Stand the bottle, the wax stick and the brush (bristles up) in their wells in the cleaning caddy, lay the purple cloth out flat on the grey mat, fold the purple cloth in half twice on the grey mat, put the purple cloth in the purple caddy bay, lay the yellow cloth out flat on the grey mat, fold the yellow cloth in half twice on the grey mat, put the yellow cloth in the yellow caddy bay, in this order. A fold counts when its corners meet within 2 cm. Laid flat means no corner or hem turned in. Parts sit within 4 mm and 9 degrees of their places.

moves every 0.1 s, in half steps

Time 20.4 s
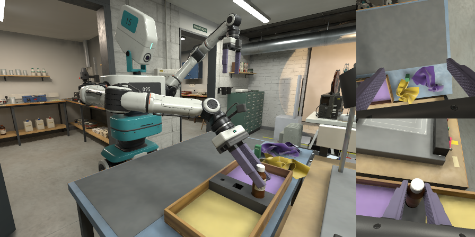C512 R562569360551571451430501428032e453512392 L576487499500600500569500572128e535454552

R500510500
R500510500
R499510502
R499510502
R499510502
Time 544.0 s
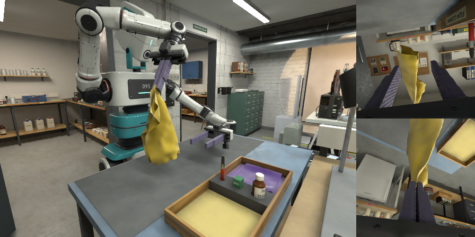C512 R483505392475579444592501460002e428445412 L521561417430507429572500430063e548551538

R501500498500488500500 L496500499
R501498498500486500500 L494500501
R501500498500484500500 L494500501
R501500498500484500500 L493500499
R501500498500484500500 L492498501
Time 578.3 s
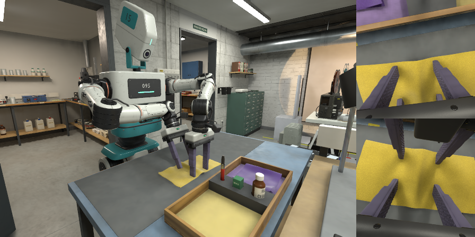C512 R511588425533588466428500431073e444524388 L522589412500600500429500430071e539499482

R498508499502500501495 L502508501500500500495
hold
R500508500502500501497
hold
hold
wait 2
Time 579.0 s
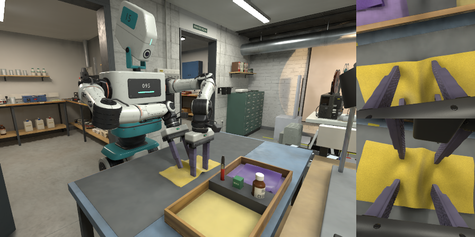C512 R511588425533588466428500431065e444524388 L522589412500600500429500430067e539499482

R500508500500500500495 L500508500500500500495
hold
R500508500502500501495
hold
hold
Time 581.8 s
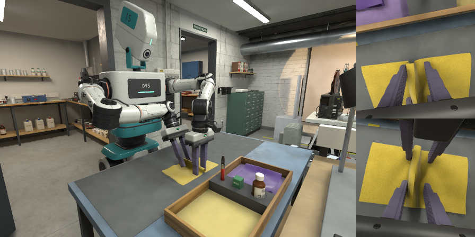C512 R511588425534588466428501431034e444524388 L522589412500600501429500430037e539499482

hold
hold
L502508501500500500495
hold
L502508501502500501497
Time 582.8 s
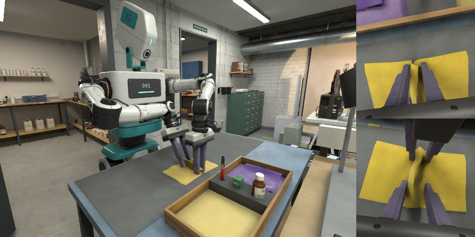C512 R511588425533588466428501431036e444524388 L522589412500600500429500430024e539500482

hold
R500508500502500501500
hold
hold
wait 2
R498508499502500501504
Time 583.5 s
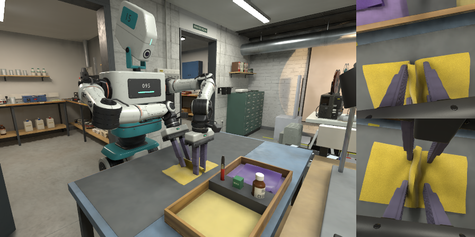C512 R511588425533588466428501431032e444524388 L522589412500600500429500430033e539500482

hold
hold
hold
R500508500500500500504
R500508500499500502496
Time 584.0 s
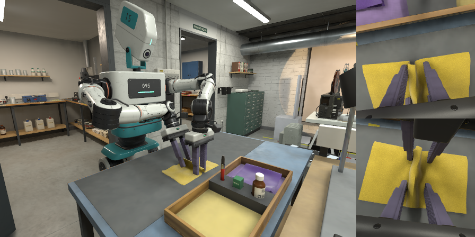C512 R511588425534588466428501431036e444524388 L522589412500600500429500430033e539500482

hold
R498508499502500501500
hold
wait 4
R500508500502500501504
hold
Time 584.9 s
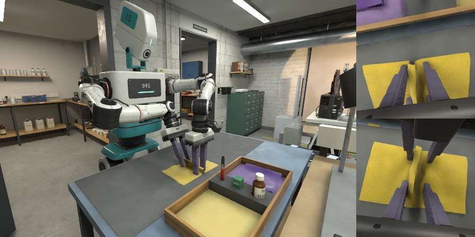C512 R511588425533588466428501431032e444524388 L522589412500600500429500430033e539500482

hold
R498508499500500503496
hold
hold
hold
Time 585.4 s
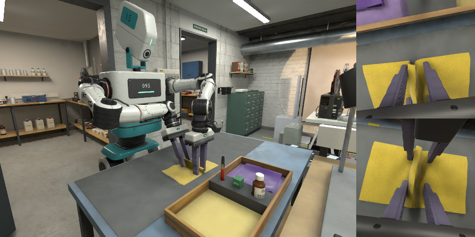C512 R511588425533588466428500431032e444524388 L522589412500600500429500430033e539500482

hold
hold
hold
R498508499500500500504
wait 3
R500508500502500501504
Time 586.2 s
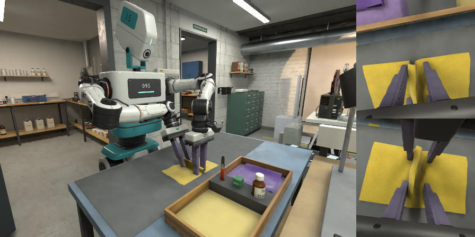C512 R511588425534588466428501431034e444524388 L522589412500600500429500430033e539500482

R500508500502500501504
R498508499502500501496
hold
hold
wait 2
R500508500500500503495 L502508501500500500495
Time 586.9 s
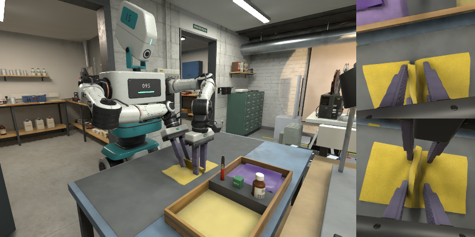C512 R511588425534588466428501431032e444524388 L522589412500600500429500430033e539500482

hold
R500508500502500501495
L500508500500500500495
hold
L500508500502500501497
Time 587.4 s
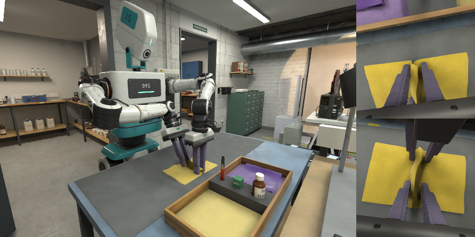C512 R511588425533588466428501431023e444524388 L522589412500600500429500430024e539499482

hold
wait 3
R498504499 L502506501
R498500499 L500502500500500500505
R500492500 L500494500
R500486500 L500486500
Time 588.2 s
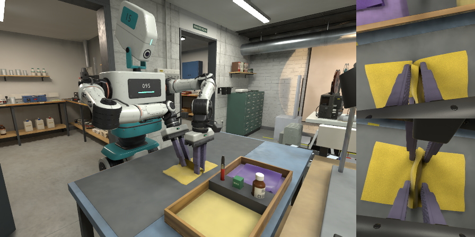C512 R511588425533588467428500431023e444524388 L522589412500600501429500430021e540499482

R500486500 L500484500
R498490499 L500490500500500500505
L500496500500500500497
hold
hold
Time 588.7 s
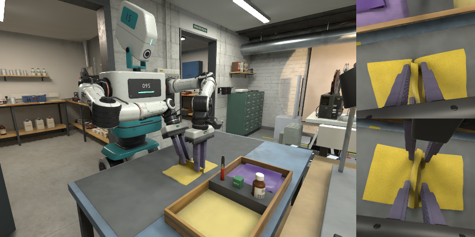C512 R510585425533588467428500431023e444523387 L522586412500600500429500430023e540498483

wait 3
R500500500500500500497 L500500500500500500497
R500500500500500500496 L500500500500500500496
R500500500500500500508 L500500500500500500508
R500500500500500500497 L500500500501500498497
hold
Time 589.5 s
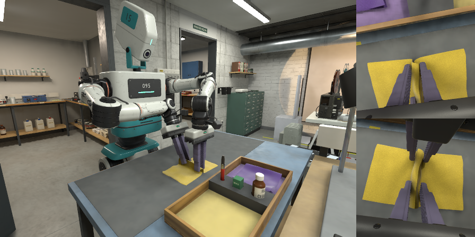C512 R510585425533588467428500431019e444523387 L522586412500600501429501430019e540498482

L500500500500500500500
L500500500500500500496
R502500501500500500497 L500502500500500500497
hold
R500502500500500500497 L500500500500500500497
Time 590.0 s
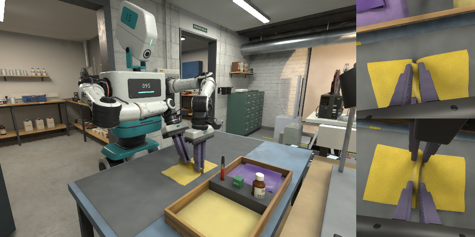C512 R511585425533588467428500431013e444523387 L522586412500600501429501430014e539498482

hold
R500500500500500500497
hold
R500500500500500500497
hold
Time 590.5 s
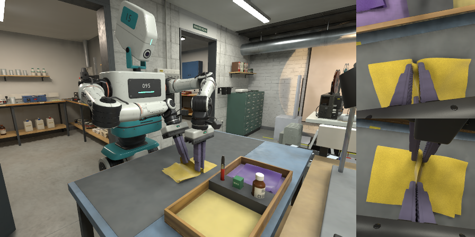C512 R511585425533588467428500431002e444523387 L522586412500600501429501430013e539498482

hold
R500500500500500500508
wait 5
L500500500500500500511
hold
hold
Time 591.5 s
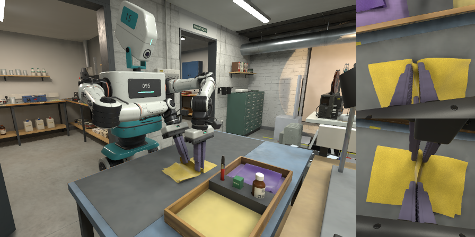C512 R511585425533588467428500431003e444523387 L522586412500600501429501430013e539498482

hold
hold
hold
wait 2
L496500505503500505500
L494500508508500509500
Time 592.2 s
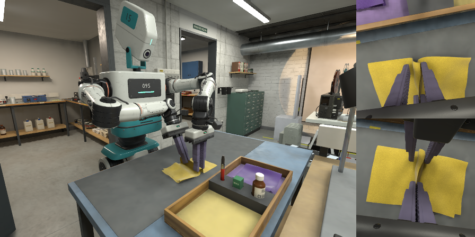C512 R511585425533588467428500431003e444523387 L522586413498600503429500430024e539498482

L494500508510500510500
L491500505508500509500
L493500505505500507500
hold
hold
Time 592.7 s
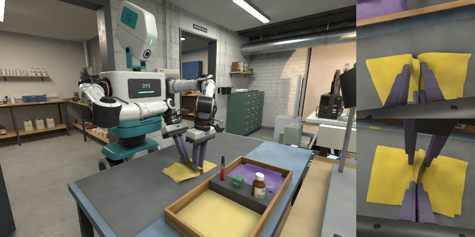C512 R511585425533588467428500431003e444523387 L520586414492599508429500430024e539501481

hold
L501500498503500497503
L501500498503500493500
L500500500506500489500
L499500502510502488500e471492476
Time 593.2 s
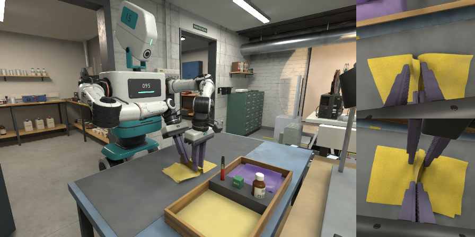C512 R511585425533588467428500431003e444523387 L520586414498599512429507430027e536501479

L498500499513502484503
L498500499514500483497
L500498500512500482500
L502500501512500482500
L500500500513500484496
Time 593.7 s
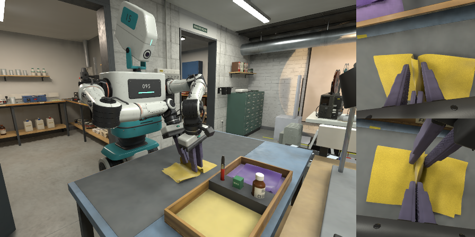C512 R511585425533588467428500431003e444523387 L520586414513596524431526432023e525501471

L497500500511502486500
L499500502508502491500
L500500500503500493500
hold
hold
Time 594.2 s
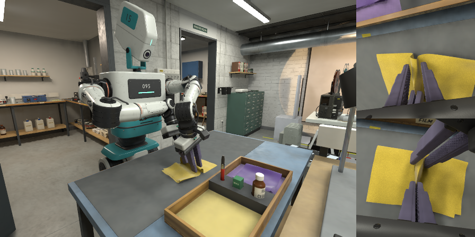C512 R511585425533588467428500431003e444523387 L520586414520594529433535434023e518503467

L500498500500500500503
hold
L500500500
L500500500500500500497
hold
hold
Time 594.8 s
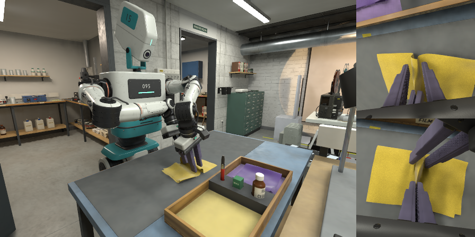C512 R511585425533588467428500431003e444523387 L520586414520594529433535434026e518503467

R500500500500500500505
L500500500500500500495
hold
L500500500500500500495
hold
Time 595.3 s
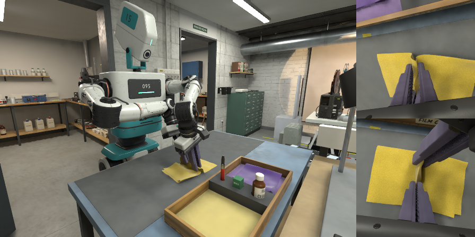C512 R511585425533588467428500431002e444523387 L520586414520594529433535434012e518503467

L500500500500500500497
hold
L500502500500500500497
hold
L500500500500500500497
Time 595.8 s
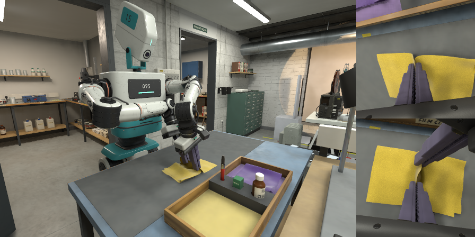C512 R511585425533588467428500431002e444523387 L520586414520594529433535434003e518503467

hold
hold
R500498500498500499500 L500498500497500503505
R500494497 L503494500495500503500
R501488498497500497500 L506488499489502504500
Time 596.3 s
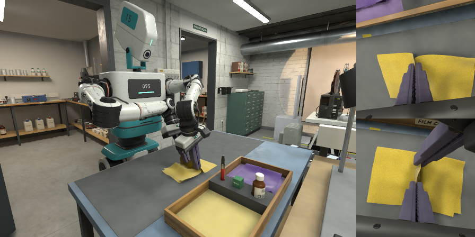C512 R511584425533588466428500431002e444523387 L520585414519595526432532434002e520502468

R501484498497500495500 L506482499485502506500e540462527
R501480498494500492500 L506476499481502508500
R503476497492500494500 L507470498480502509500
R504470495492500494500 L505466497478502508500
R505466497492500494500 L505462497479500506500
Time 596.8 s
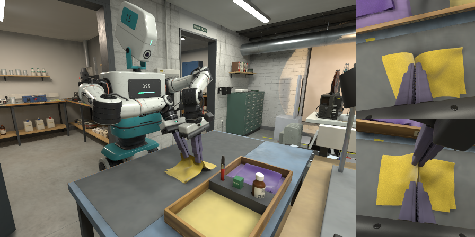C512 R511577424539583460428501430002e445520387 L522577414513599507429514431003e533491478

R504462495492500494500e507474501 L503456497481500505500
R504460495494500492500e507460501 L504452495482502503500
R503458497494500492500e507450501 L505452497485502503500
R504458498494500495500 L504454498487500503500
R505458497495500496500e509456502 L504454495490500500500
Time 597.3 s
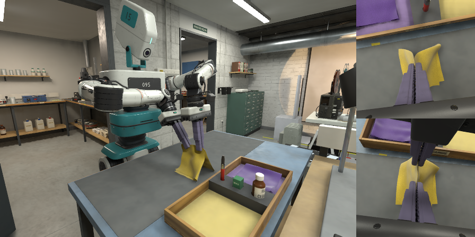C512 R513567423544578456428501430002e447510387 L523565413510599492429502430003e540482488

R504458495495502496500e504446501 L505456494494500498500
R501460498 L504458495497500497500
R500466500498500499500 L501464496
R501478498498500499500 L500478497500500497500
R500486497498500499500 L501488498
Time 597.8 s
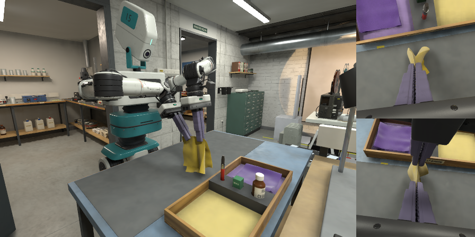C512 R513558423546576453428501431002e447501388 L523555412512599489429501430002e540478490

L501494498
R500498500
hold
hold
L500500500
